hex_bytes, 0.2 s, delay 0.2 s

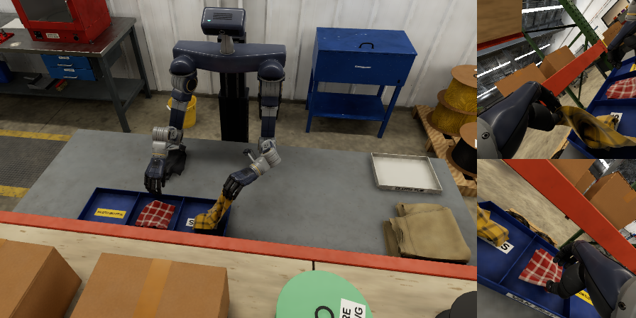R -359 1051 894, -3 98 -20, -14 -21 -97, 40, tips 15 20 124, 21 74 125, 4 75 125, -13 75 122, -28 77 109. L -61 992 810, -52 74 -43, 57 67 47, 0, tips 15 -42 122, 21 -56 125, 4 -58 124, -13 -54 122, -27 -55 110. Base. Camera 1183, -1 70 71, 100 2 0

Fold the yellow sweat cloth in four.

8008008008008008009548008008008008008008008008008008008008008008007EF72C71D7C576F756FFF800800800800800800800800800800800800800800800800800800
